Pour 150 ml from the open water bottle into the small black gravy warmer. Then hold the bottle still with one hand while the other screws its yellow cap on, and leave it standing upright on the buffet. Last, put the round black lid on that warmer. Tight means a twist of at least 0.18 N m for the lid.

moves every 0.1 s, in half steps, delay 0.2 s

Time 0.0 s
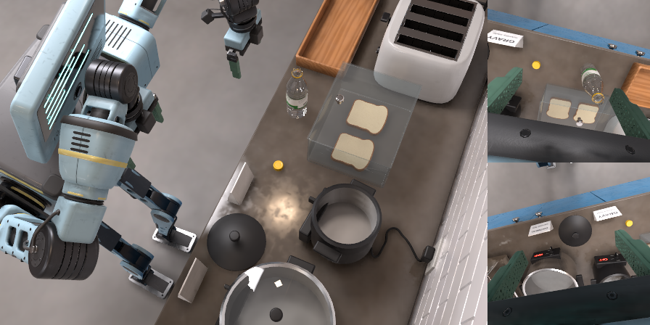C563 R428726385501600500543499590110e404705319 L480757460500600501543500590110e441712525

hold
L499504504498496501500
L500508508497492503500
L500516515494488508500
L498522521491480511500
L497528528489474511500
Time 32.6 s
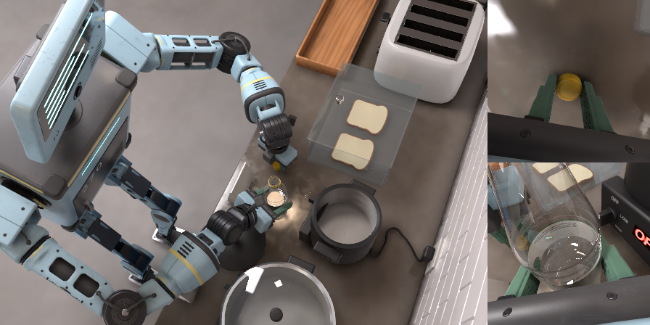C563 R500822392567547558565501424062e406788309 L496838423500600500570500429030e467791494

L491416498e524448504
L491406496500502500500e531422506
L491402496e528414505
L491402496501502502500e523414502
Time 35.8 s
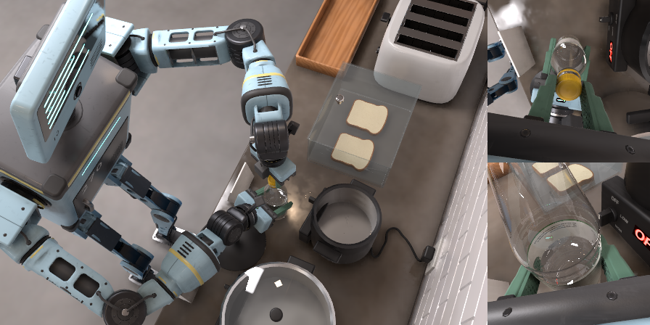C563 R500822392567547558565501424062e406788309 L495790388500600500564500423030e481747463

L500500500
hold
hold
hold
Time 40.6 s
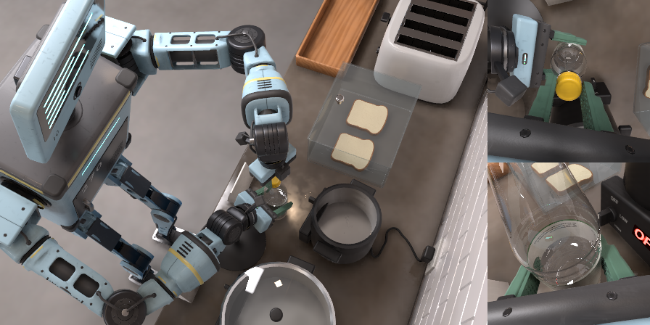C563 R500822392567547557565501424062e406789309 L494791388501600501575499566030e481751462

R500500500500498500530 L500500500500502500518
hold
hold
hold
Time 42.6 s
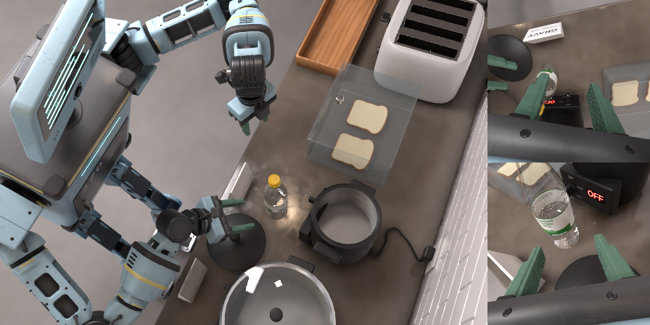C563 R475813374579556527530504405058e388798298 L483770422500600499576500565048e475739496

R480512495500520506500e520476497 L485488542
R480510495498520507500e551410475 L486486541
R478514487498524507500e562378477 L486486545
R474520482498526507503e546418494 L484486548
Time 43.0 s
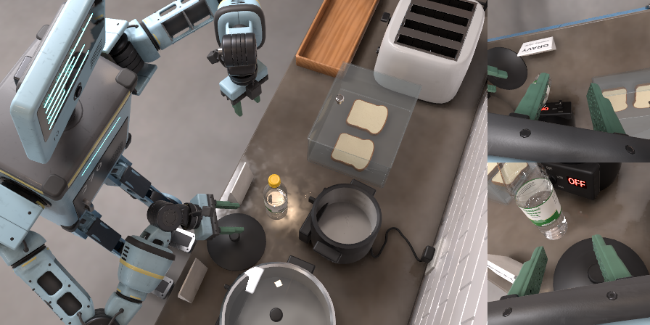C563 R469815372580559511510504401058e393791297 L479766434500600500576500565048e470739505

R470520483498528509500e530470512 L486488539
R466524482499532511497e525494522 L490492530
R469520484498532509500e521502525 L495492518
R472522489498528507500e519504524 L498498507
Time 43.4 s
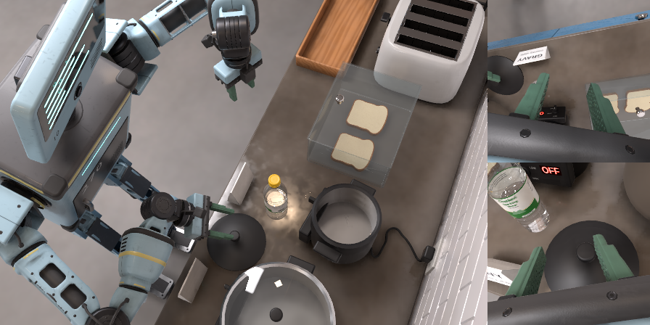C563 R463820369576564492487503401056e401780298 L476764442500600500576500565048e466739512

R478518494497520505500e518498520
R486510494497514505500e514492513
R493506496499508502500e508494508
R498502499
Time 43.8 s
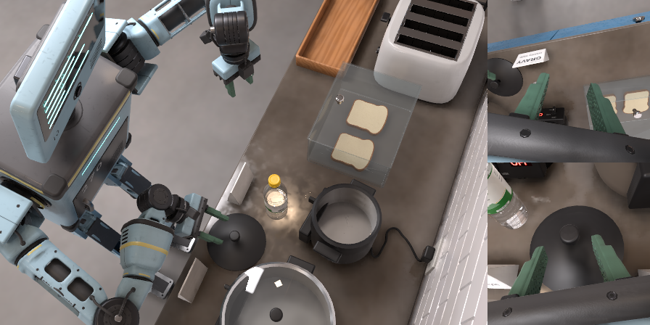C563 R458823367572567481474501404056e405780302 L476764442500600500576500565048e466739513

hold
hold
R512506499e509486502
R524514497e514476505
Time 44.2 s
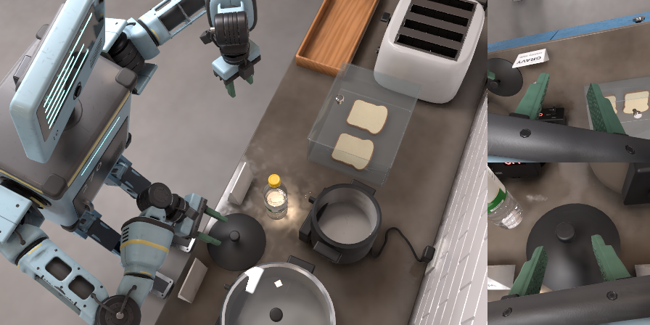C563 R458824367572567480473501404056e405780302 L476764442500600500576500565048e466739513

R532522495e510486506
R536524494e505498505
R531528493
R528524494
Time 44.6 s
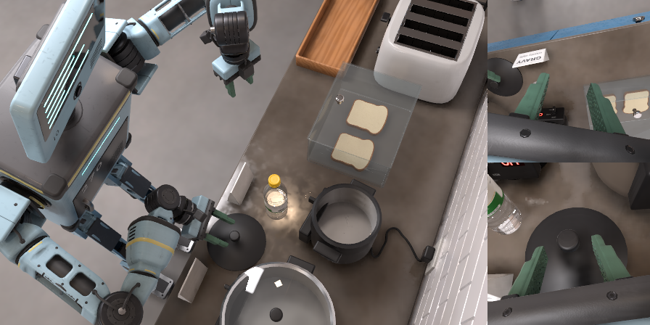C563 R465828366572567480473500404056e407777303 L476764442500600500576500565048e466739513

R524520496
R517516495
hold
R502502499
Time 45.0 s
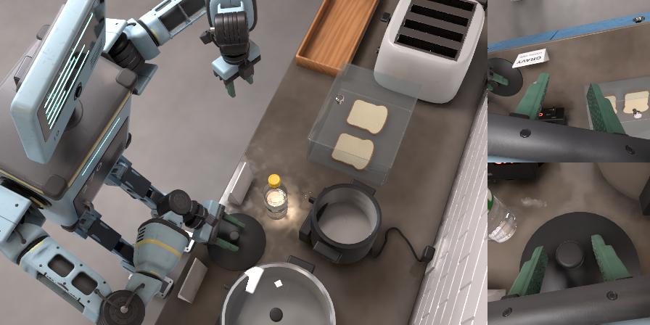C563 R470833365572567480473500404056e407779304 L476764442500600500576500565048e466739512

R500500500
R500500500500500500460
R500500500500500500460
R500500500500500500460
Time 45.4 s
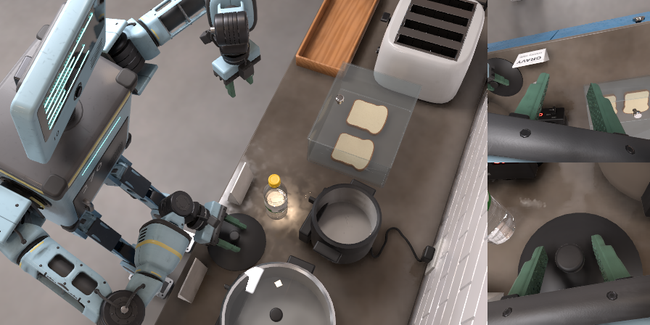C563 R470833365572566480473501404056e407779304 L476764442500600500576500565048e466739512

R500500500500500500460
hold
hold
hold
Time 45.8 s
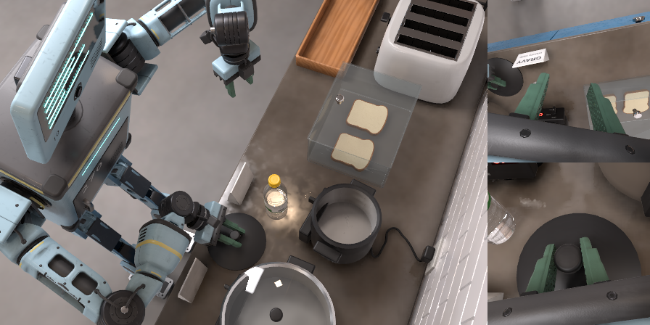C563 R470833365572566480473500404029e407779304 L476764442500600500576500565048e466739512

hold
R500484500
R502464501500498500500
R506438500e506460490
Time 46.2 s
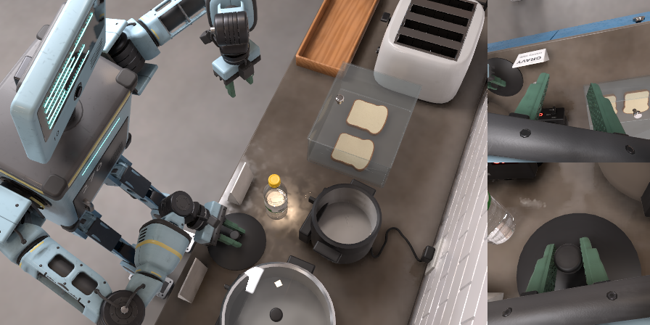C563 R470832365572567480473500404029e407778304 L476764442500600500576500565048e466739512

R504420501500496500500e507450488
R506406500500496500500e505444486
R506402500501496502500e505442488 L500500500
R508396500500496500500e504438491
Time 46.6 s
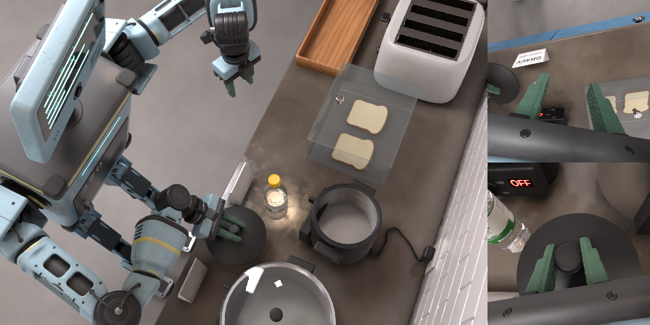C563 R471815365572567482476500403029e409768302 L476764442500600500576500565048e466739513

R508402500500496500500e502444493
R517406495499496498500e498446492
R526420489500496500500e496454493
R542434480500496500500e494462493
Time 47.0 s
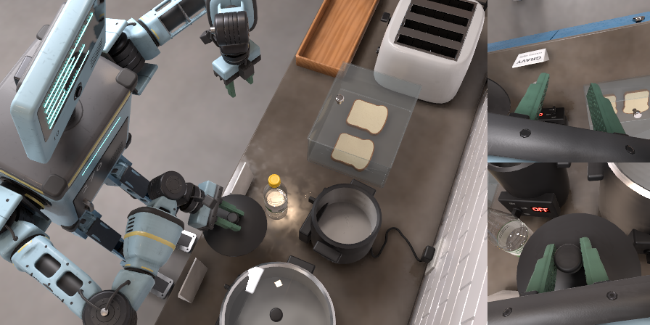C563 R473794365573567485479500402029e409756300 L476764442500600500576500565048e466739512

R557450472e494472493
R571462466
R581476463500498500500
R586486474499494498500
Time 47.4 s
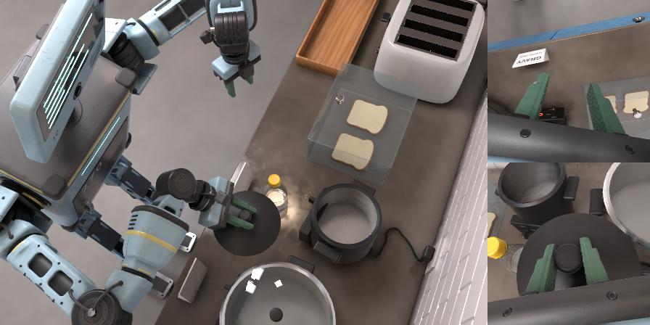C563 R486782359573567486481500402029e408749299 L476764442500600500576500565048e466739513

R587494486499490498500
R588504505500484500500
R588508519500480500500
R589514536499476498500e536508554
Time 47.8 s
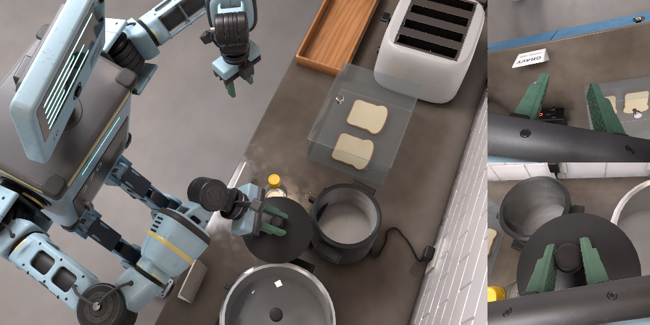C563 R505780356573567492489500401029e412750304 L476764442500600500576500565048e466739513

R588518548501474498500e536510563
R586522549499474498500
R585522543499476498500
R576522529500484500500
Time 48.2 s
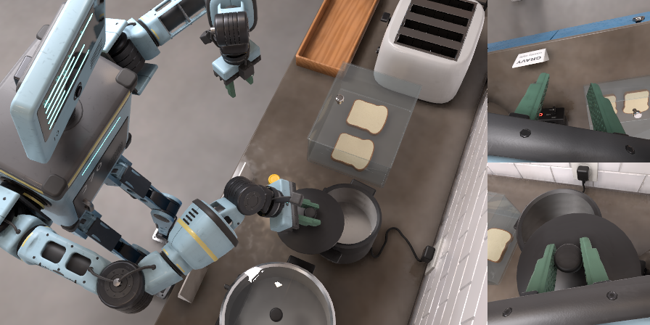C563 R525784364574567506507500400029e420752318 L476764442500600500576500565048e466739512

R566520515
R552518506499498498500
R537514504
R521508502
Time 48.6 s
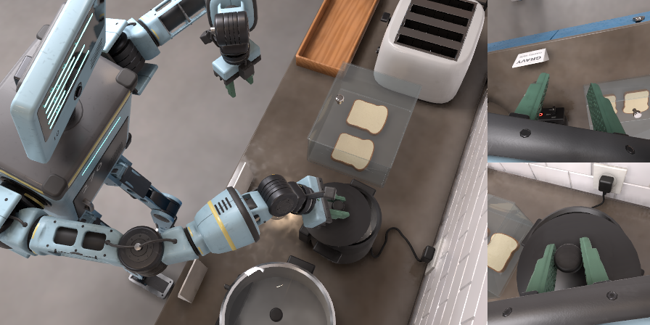C563 R540789368573567511515501401029e426755337 L476764442500600500576500565048e466739512

hold
hold
hold
hold
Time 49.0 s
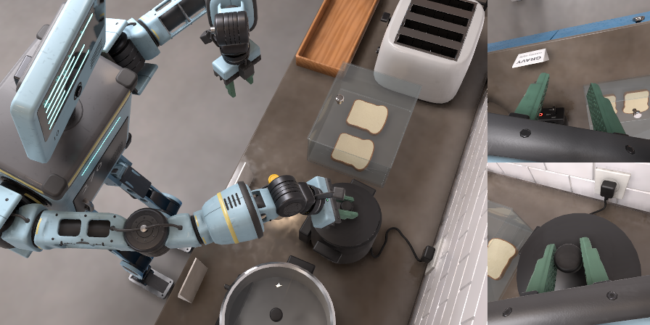C563 R542790368574567511515500401029e427756344 L476764442500600500576500565048e466739513

R502502501
R506504500501500498500
R507506502501500496500
R504508501
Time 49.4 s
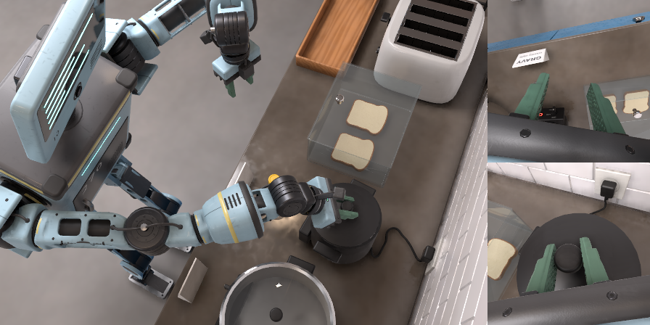C563 R543790369574566512515501401029e427756345 L476764442500600500576500565048e466739513

R500510500
R500510500
R500510500
R501510502
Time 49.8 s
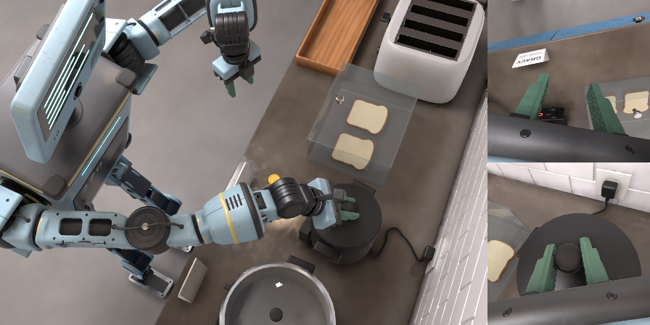C563 R544793368575565511515500401029e427757346 L476764442500600500576500565048e466739513

R500500500
hold
hold
hold
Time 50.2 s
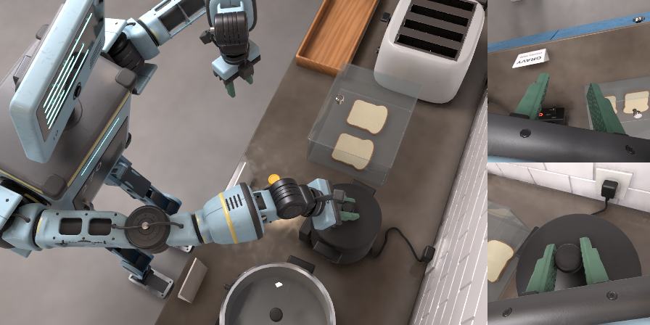C563 R544793369575565511515500401029e427757346 L476764442500600500576500565048e466739512

hold
hold
R500500500500500500531
hold
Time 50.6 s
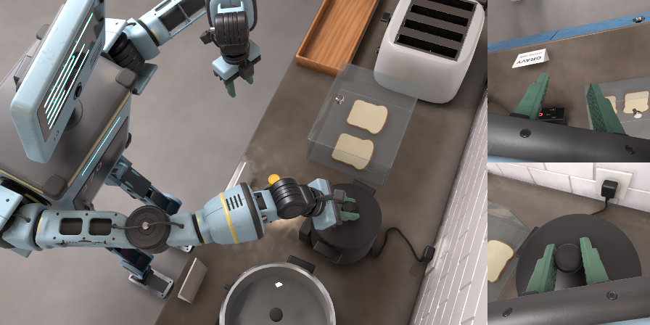C563 R544793368575565511515500401029e427757346 L476764442500600500576500565048e466739513

hold
hold
hold
hold
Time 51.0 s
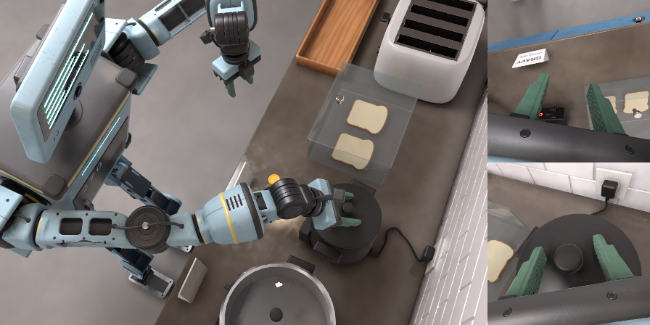C563 R544793368575565511515500401060e427757346 L476764442500600500576500565048e466739513

R498498501
R490490501
R481478497
R469464492
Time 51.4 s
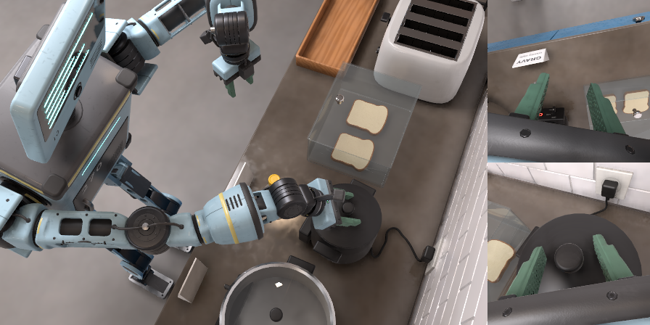C563 R542791369575565511515500401060e427757343 L476764442500600500576500565048e466739512

R454456492
R442450491
R431446490
R424448488
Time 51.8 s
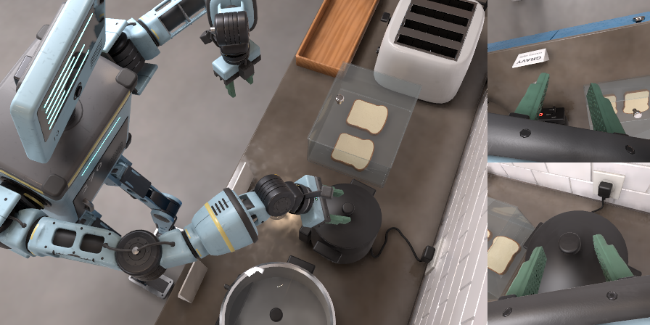C563 R533782367575565511514500401060e423752326 L476764442500600500576500565048e466739513

R424456488501500502500
R433462490
R444470493
R460478497
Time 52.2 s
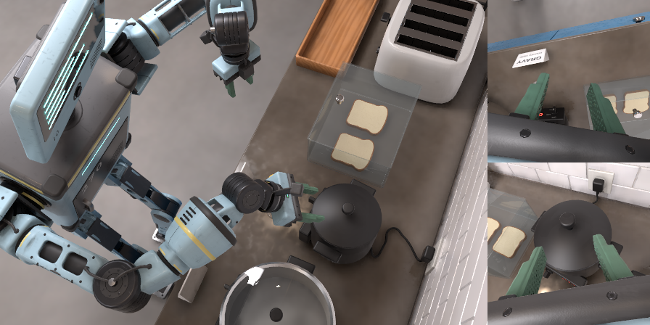C563 R517772364575565511514500401060e416747310 L476764442500600500576500565048e466739513

R474486497
R489492497
hold
hold
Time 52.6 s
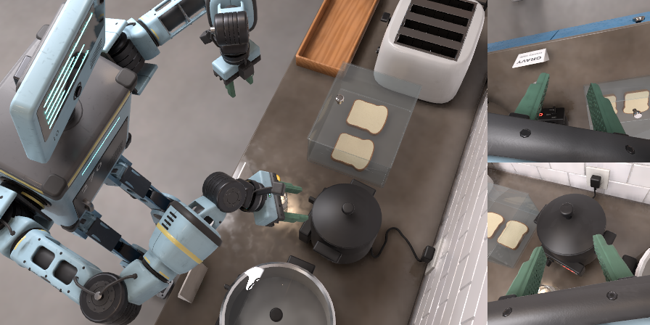C563 R511768364575565511515500401060e413745306 L476764442500600500576500565048e466739513

hold
hold
hold
hold
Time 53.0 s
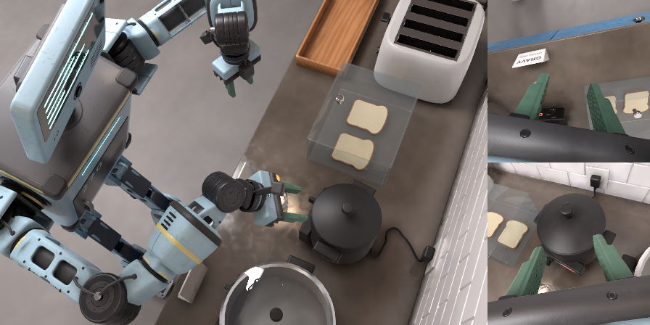C563 R511768364575565511515500401060e413745306 L476764442500600500576500565048e466739512

hold
hold
hold
hold
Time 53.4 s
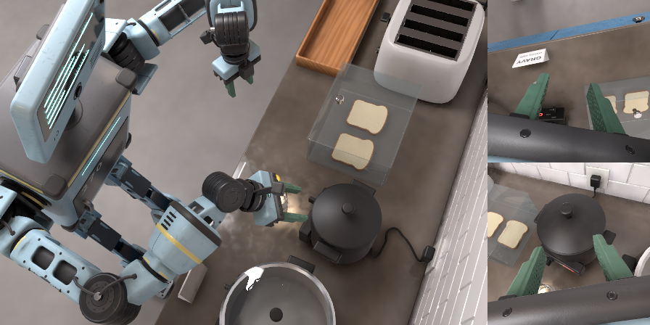C563 R511768364575565511515500401060e413745306 L476764442500600500576500565048e466739512

hold
hold
hold
hold
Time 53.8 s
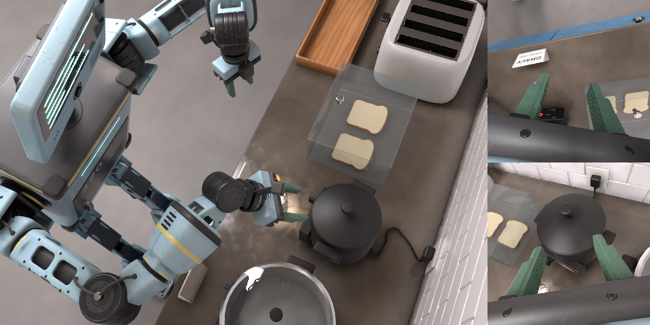C563 R511768364575565511515500401060e413745306 L476764442500600500576500565048e466739512

hold
hold
hold
hold
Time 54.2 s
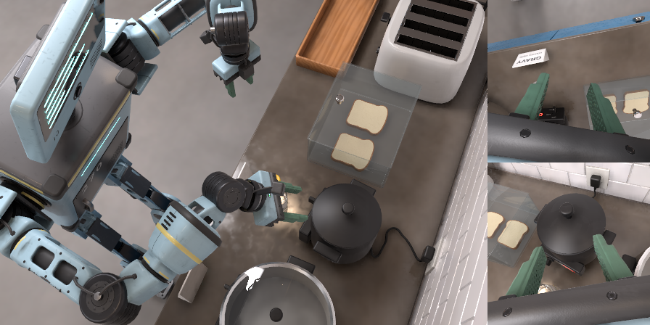C563 R511768364575565511515500401060e413745306 L476764442500600500576500565048e466739512

done
